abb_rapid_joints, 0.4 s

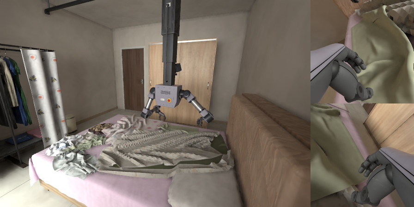R joints -26 50 122 62 -54 -31, 339 -348 628, -1 0 -100, 66 75 -1, 45, tips 15 17 125, 23 77 125, 5 76 125, -13 77 121, -34 77 109. L joints -22 16 128 45 -83 -54, 292 223 601, 0 0 -100, -41 91 0, 44, tips 15 -17 125, 23 -76 125, 5 -77 125, -13 -77 121, -34 -77 109. Torso joints 273. Base. Camera -1448 -639 1380, 84 48 -25, 50 -87 1
T_ROB_R: MoveAbsJ [-25.8,50.3,122.2,62.0,-53.8,-31.1], vmax, fine, tool0;
T_ROB_R: g_MoveTo 44.6;
T_ROB_R: Set_thumb [15.1,16.9,124.7];
T_ROB_R: Set_index [23.2,76.7,125.3];
T_ROB_R: Set_middle [5.0,76.3,125.2];
T_ROB_R: Set_ring [-13.4,76.6,121.4];
T_ROB_R: Set_little [-34.3,77.0,109.2];
T_ROB_L: MoveAbsJ [-22.2,16.1,128.1,45.3,-82.7,-53.9], vmax, fine, tool0;
T_ROB_L: g_MoveTo 44.4;
T_ROB_L: Set_thumb [15.2,-17.1,124.8];
T_ROB_L: Set_index [23.1,-76.0,125.5];
T_ROB_L: Set_middle [5.0,-76.9,125.0];
T_ROB_L: Set_ring [-13.4,-76.6,121.4];
T_ROB_L: Set_little [-34.4,-77.0,109.1];
Set_torso [272.7];
Set_base [0.0,0.0,0.0];

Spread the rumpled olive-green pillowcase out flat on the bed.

T_ROB_R: MoveAbsJ [-3.7,37.7,107.5,68.4,-78.2,-54.6], vmax, fine, tool0;
T_ROB_R: g_MoveTo 44.8;
T_ROB_R: Set_thumb [15.1,16.6,124.2];
T_ROB_R: Set_index [23.1,76.6,125.3];
T_ROB_R: Set_middle [5.0,75.9,125.5];
T_ROB_R: Set_ring [-13.1,76.5,121.7];
T_ROB_R: Set_little [-34.4,76.6,109.0];
T_ROB_L: MoveAbsJ [-12.2,23.8,119.7,55.0,-84.4,-55.3], vmax, fine, tool0;
T_ROB_L: g_MoveTo 44.2;
T_ROB_L: Set_thumb [15.3,-16.3,124.3];
T_ROB_L: Set_index [23.4,-76.4,125.7];
T_ROB_L: Set_ring [-13.1,-76.5,121.7];
T_ROB_L: Set_little [-34.3,-76.9,108.9];
Set_base [-0.1,0.1,0.0];
